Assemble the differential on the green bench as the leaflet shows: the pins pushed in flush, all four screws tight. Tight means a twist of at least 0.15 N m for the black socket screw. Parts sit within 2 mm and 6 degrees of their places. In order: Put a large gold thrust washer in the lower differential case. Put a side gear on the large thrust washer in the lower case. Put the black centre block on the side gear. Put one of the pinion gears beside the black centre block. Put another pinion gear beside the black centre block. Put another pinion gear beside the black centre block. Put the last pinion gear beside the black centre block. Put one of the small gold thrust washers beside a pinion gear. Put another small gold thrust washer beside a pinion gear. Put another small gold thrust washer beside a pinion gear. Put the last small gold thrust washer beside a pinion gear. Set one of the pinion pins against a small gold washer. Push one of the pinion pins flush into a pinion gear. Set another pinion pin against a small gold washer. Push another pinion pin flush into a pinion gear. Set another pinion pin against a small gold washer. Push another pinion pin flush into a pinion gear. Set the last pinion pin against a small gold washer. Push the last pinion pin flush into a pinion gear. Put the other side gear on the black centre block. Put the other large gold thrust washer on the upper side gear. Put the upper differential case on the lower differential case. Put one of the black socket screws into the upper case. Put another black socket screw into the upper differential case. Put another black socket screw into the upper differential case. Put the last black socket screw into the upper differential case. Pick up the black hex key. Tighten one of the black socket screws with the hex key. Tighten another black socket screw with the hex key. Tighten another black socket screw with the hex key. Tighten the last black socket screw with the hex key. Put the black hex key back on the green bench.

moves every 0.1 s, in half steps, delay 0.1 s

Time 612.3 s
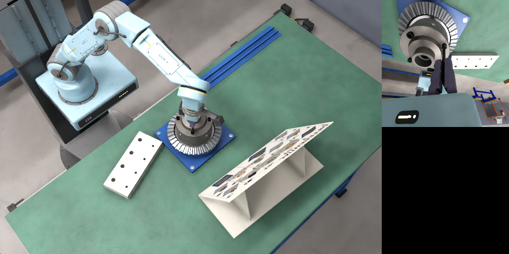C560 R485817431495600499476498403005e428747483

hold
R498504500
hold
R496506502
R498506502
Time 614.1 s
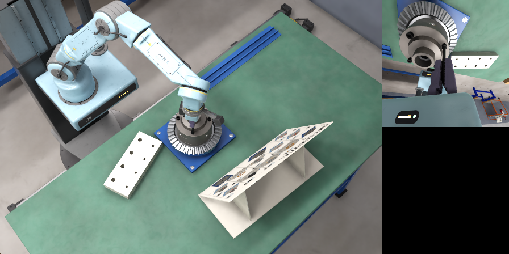C560 R485817431494600498476497403006e428747484

R506504498
R502504498
hold
R500506498
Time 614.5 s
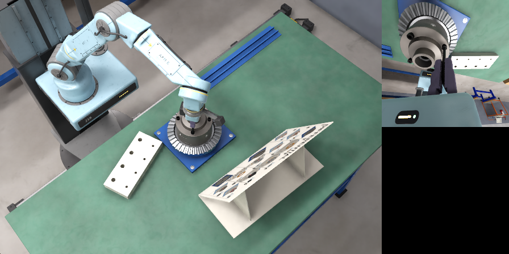C560 R486817431495600499476497403005e428747483

R496504498
hold
R494504498
R492506497
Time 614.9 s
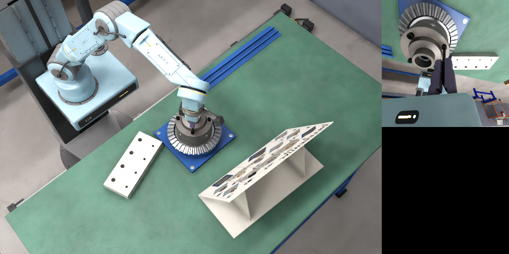C560 R485817431496600499476498403005e428747483

R492506499
R492506499
R494506502
hold
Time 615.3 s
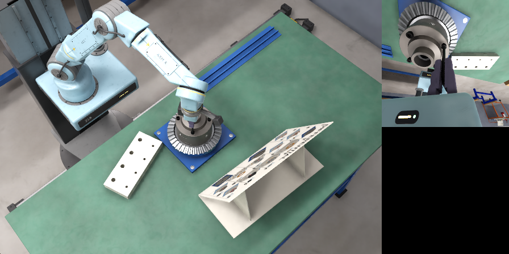C560 R485817431496600499476498403006e427746484

R498504502
R500506504
R502506504
R504506504
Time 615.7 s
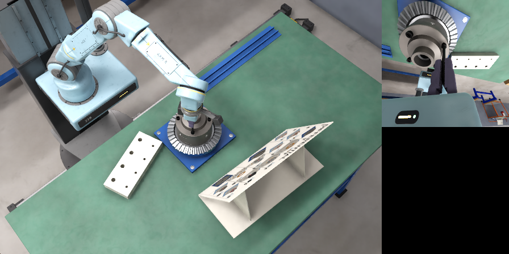C560 R485817431496600498475497403005e427746484

hold
R506506504
R510506503
hold
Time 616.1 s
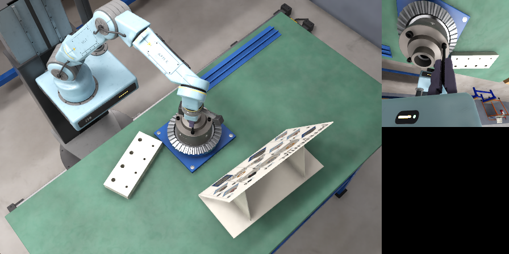C560 R485817431494600498476496403005e428747484

R508504503
R508504503
R508506501
R504506500
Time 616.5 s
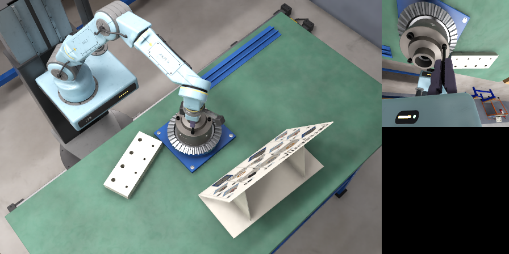C560 R486817431494600498476496403006e428747484

R502504500
R500504498
R498504500
R496504500
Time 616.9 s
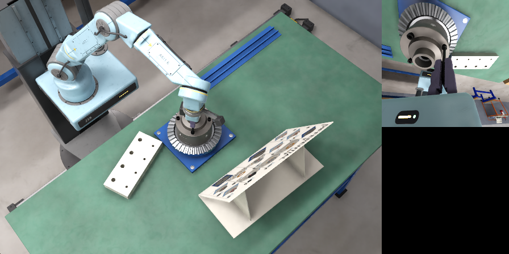C560 R486817431495600499476497403005e428747484

R496506502
hold
R496504502
R496506500
R496506500502504502500
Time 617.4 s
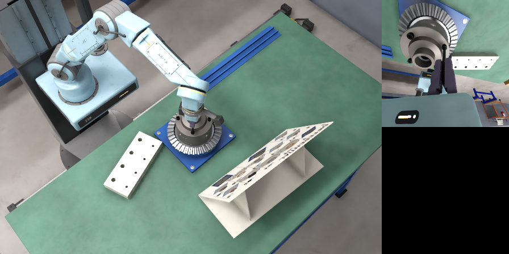C560 R485817431496600498476497403005e427747484

R496506502500502502500
R498506502500494502500
R498506500502492502500
R498506500502498502500
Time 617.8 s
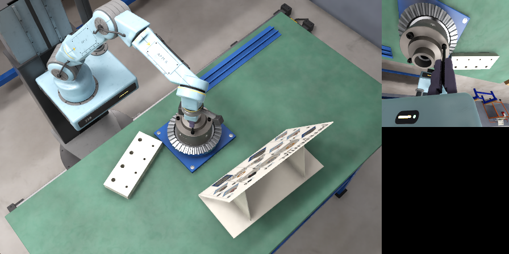C560 R485817431496600498477497403005e427746484

R500504502500504502500
R500506502500506502500
R500506500
R498506498502498500500
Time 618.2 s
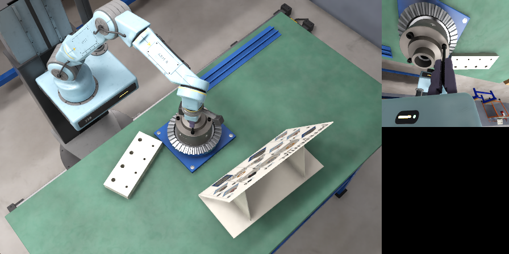C560 R485817431496600498475497403005e428747484

R500506500502494500500
R500504500
R500506500500502502500
R500506500500506502500
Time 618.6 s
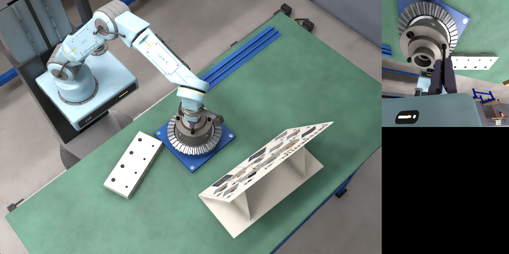C560 R485817431496600499477498403005e428747484

hold
R498504500500498500500
R496506500500494500500
R498506502
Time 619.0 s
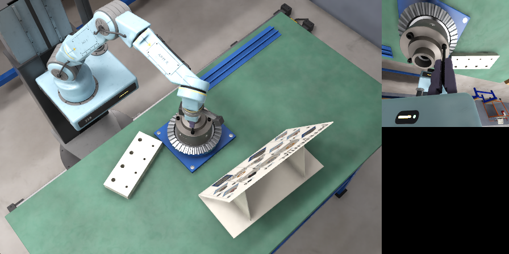C560 R485817431496600498475497403005e428747484

hold
R498504500502506502500
R500506502
hold
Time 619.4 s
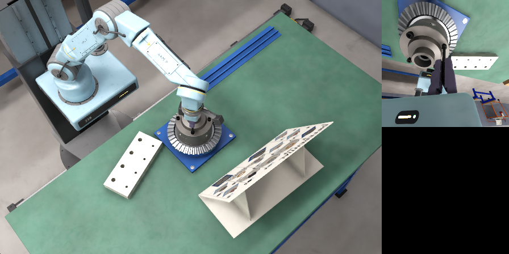C560 R485817431496600498475497403005e427747484

R500506504500494502500
R500506502500492500500
R502506502502498500500
R502504500502506500500
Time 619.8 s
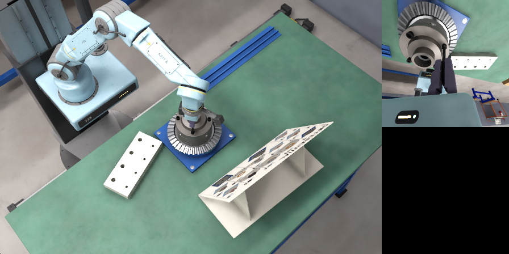C560 R485817431496600497478497403005e428747484

R502506500502506500500
R502506498
R504506500500496500500
R502506498500494500500
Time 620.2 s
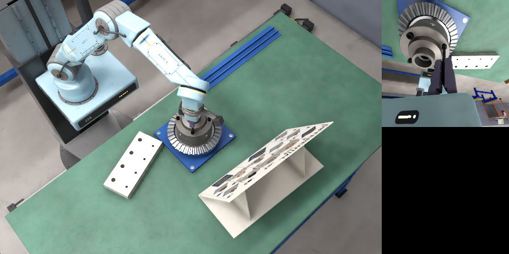C560 R485817431495600499475497403005e428747484

R500504498
R500504498500502498500
R500506498500506500500
R498506498500506500500
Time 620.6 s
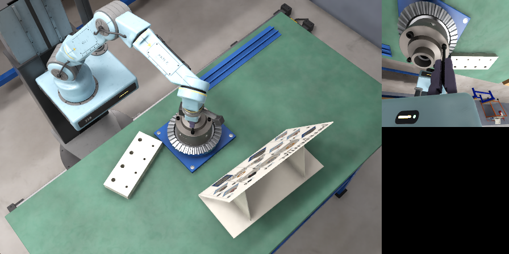C560 R485817431495600499476498403005e428747484

R496506500500498500500
R498504502500494500500
R498504502500494502500
R498506502500500502500
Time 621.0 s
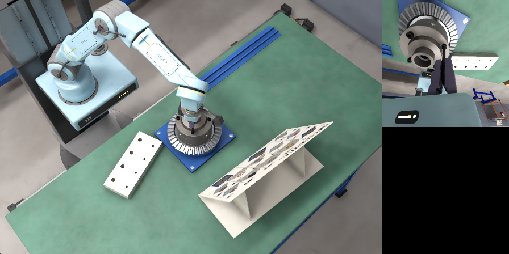C560 R485817431496600499477498403005e427746484

R498506504500506502500
R500506504502506502500
R500506504502500502500
R500506504502494500500
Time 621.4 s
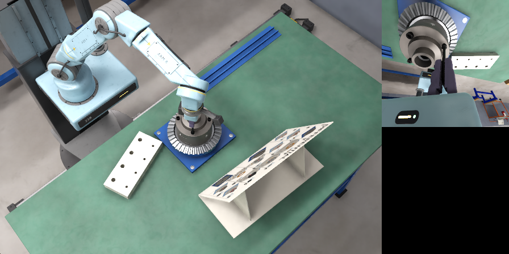C560 R485817431496600498474497403005e428746484

R502506504502494500500
R506506504502500502500
R506506502502504502500
R504506502502506498500
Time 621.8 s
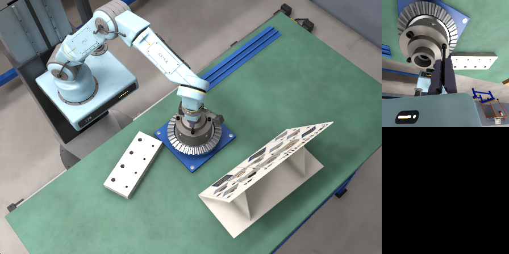C560 R485817431495600497477496403005e428747484

R504504502502502496500
R506504500502496498500
R506506498502492498500
R506506498502496498500
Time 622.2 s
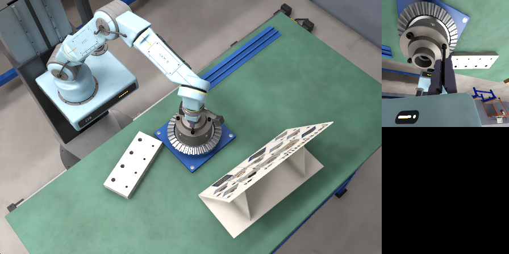C560 R485817431494600498476497403005e428747484

R504504500500504498500
R500500500500506498500
R498502502
R500504502500500500500
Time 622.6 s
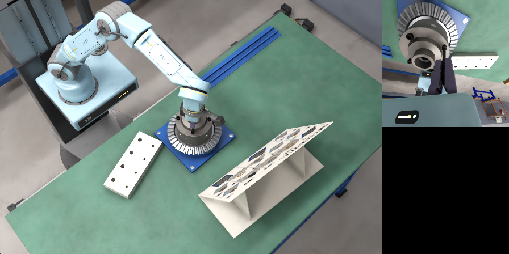C560 R485818431495600499475497403005e428747484

R500506502500500502500
R500506500
R500506500500500502500
hold
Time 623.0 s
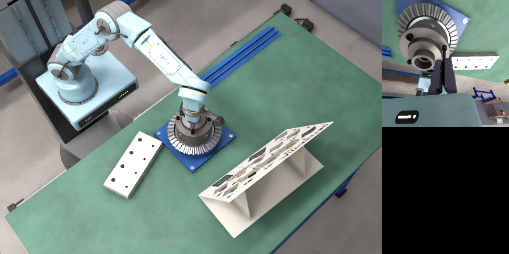C560 R485818431495600498475497403005e429747484

hold
R500506500500500500500
hold
hold
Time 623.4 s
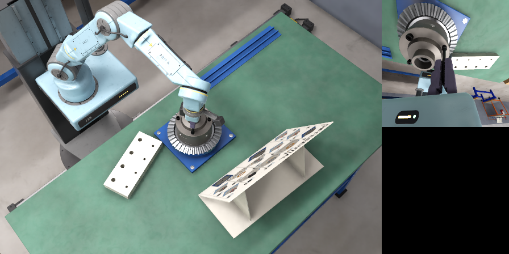C560 R486818431495600498475496403005e429747484

R502500500
hold
hold
hold
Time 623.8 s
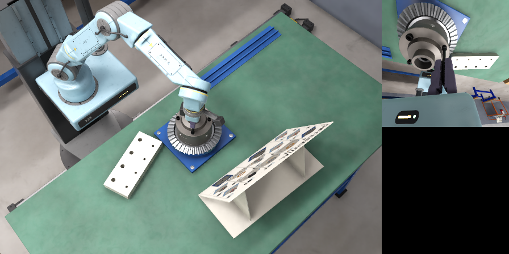C560 R486818431494600498475496403005e429748484

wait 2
R498502500500500496500
R498504498503500492500
R498506498505500492500
R498506498504502494500
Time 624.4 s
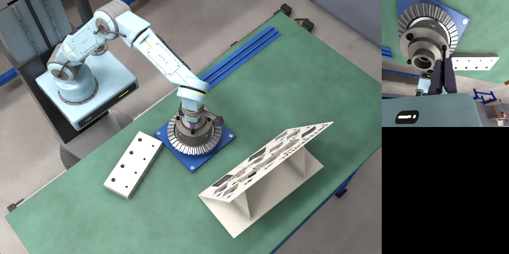C560 R485818431498600499475498403005e427746484

R498504498502514496500
R500504500500530498500
R500504500500546500500
R500506500500560500500
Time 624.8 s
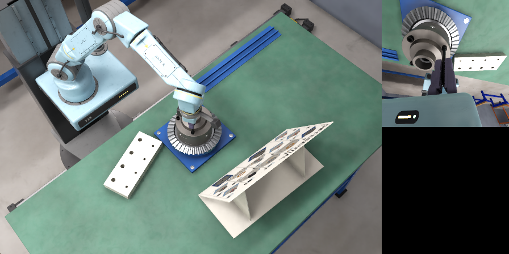C560 R485818431500600500460500408005e427746484

R498504500500566500500
R498504502498568500500
R498504502498568500500
R498504500500566500500
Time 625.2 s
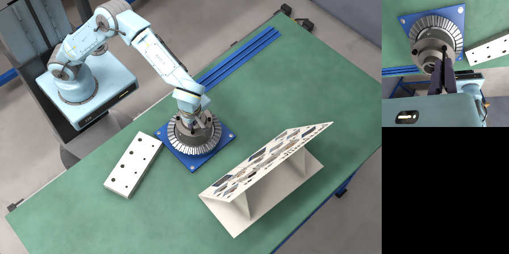C560 R484818431501600500421500438005e429747488

R500506502500568502500
R500504502500568502500
R500504502500568500500
R500504502500568500500
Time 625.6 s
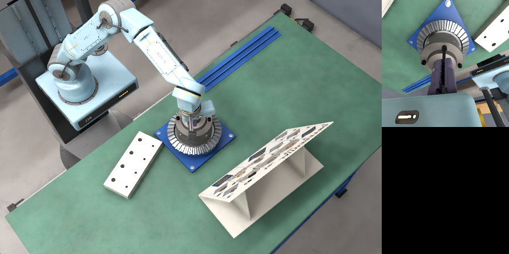C560 R484818431500600500401500485005e431748490

R500504502500566500500
R500504502500568500500
R500504502500568500500
R502504502500568502500
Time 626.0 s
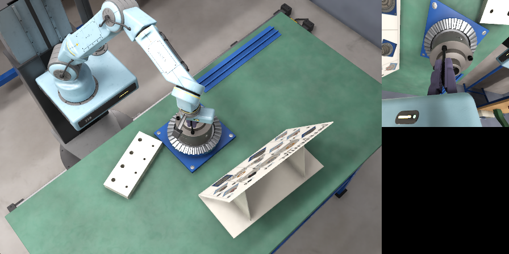C560 R484818431501600500406501535005e433749493

R502504502500568502500
R500504502500568500500
R500504502500566500500
R502504502500566502500
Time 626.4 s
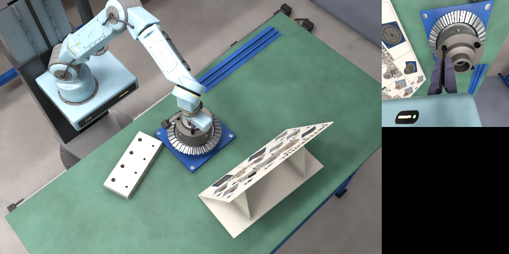C560 R484818432501600500436501576005e435751495

R502504502500568502500
R502504502500568500500
R502504502500564500500
R500504500502554500500
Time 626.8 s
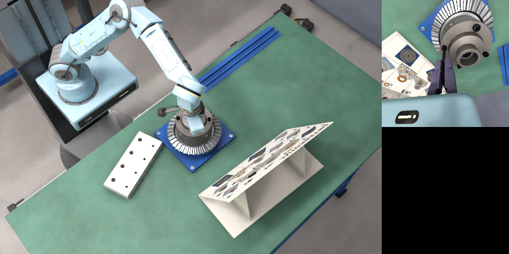C560 R484818432500600499481501598005e438753498

R502504500502540502500
R502504500500526502500
hold
R500504500500504500500
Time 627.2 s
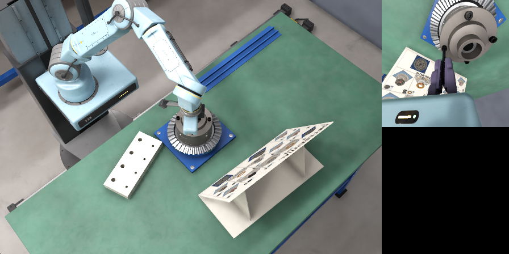C560 R485818432499600500507500600005e439754498

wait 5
R500502500
hold
R500504500
hold
hold
R500500500
hold
hold
hold
hold
R498498500500500498500
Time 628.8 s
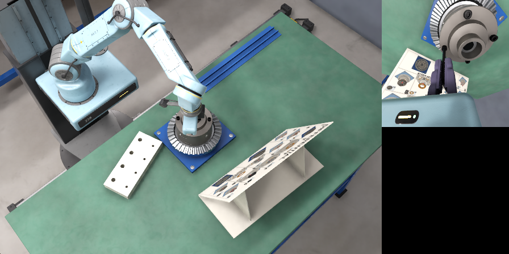C560 R485818432499600500508500600005e439754498

R498496500502500496500
R496494498504500494500
R496494498504500494500
R496494498502500494500
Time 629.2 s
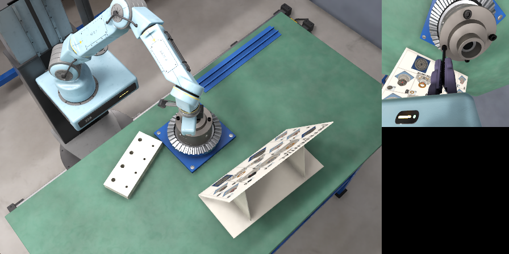C560 R484818432504600502508497600005e437752497

R498496500
hold
hold
hold
hold
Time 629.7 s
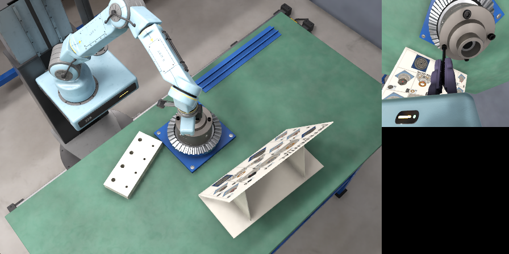C560 R484817432505600503507497600005e436752497

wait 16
R502500500
hold
hold
hold
hold
hold
hold
hold
R500498500
R500496500
R500494500
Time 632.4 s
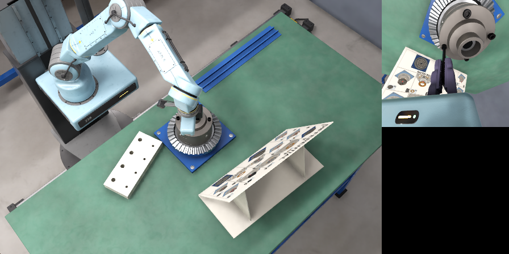C560 R484817432505600503507497600005e436752497

R500492498
R500494498
hold
hold
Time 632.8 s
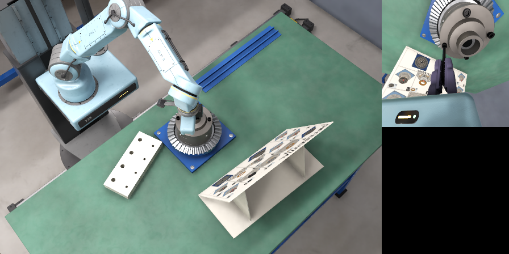C560 R484816431505600503507497600005e436751497

hold
R500500502500480500500
R500500502500444500500
R500500500500418500500
R500500500500412500500
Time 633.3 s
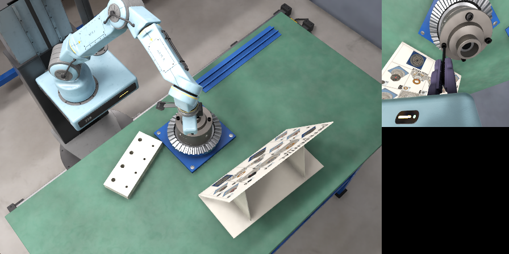C560 R484816432504600503488497599005e436751496

R500500500500412500500
R500498500500412500500
R498500500500412500500
R498500500500412500500
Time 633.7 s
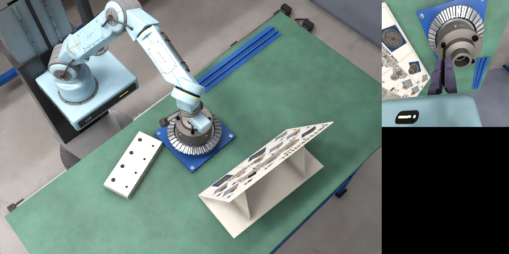C560 R484816432500600505422497563005e434750491

R498500500500412498500
R500500500500412500500
R500500500500412500500
R500500500500412500500
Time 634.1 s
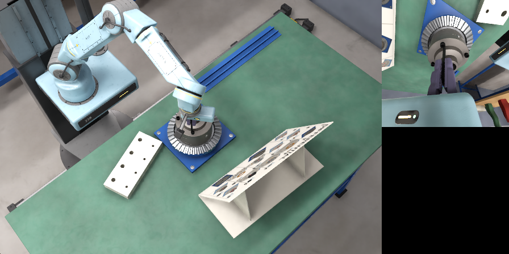C560 R484816432497600504400497500005e432749489

R498498498502410500500
R500498500502410500500
R500500498500412500500
R498500500500412500500
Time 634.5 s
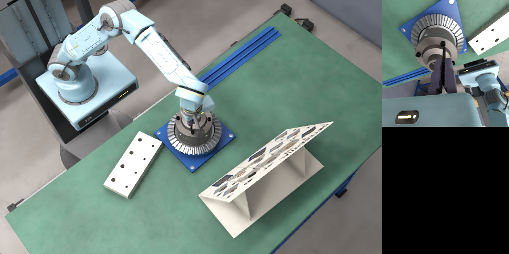C560 R484816432495600502423497437005e430748487

R500500500500410500500
R500500498500412500500
R500498500500412500500
R500500500500410500500
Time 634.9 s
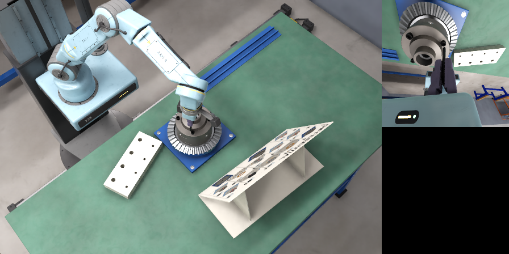C560 R484816431495600498480497402005e427746486

R500500500500412500500
R500500500500412500500
R500500500500412500500
R500500500500410500500
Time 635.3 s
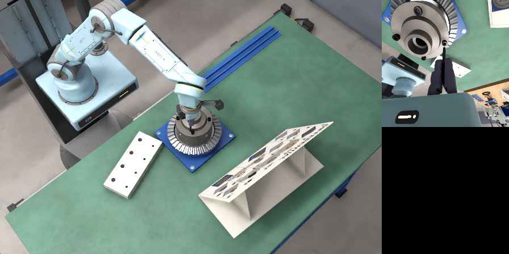C560 R484816432497600496538497408005e424744484

R500500500500412500500
R502498500500412500500
R502500500500412500500
R502500500500412500500e482496475
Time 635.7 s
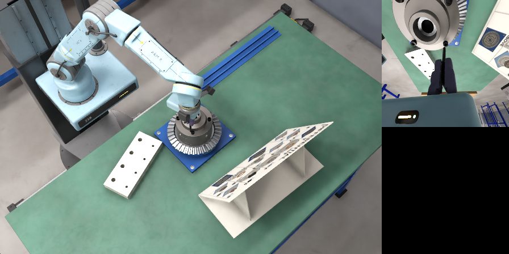C560 R484815431501600495592497460005e420742480

R500498500500432500500
R500498500500468500500
R502500502
hold
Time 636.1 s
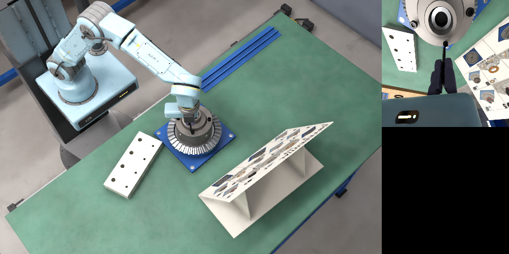C560 R484815432503600496600497500005e418742478

hold
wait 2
R498500500
hold
R498500498
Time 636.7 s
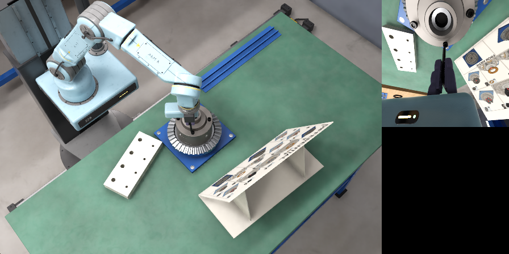C560 R484815431503600496600497499005e418742478

R498500498e504500506
hold
hold
hold
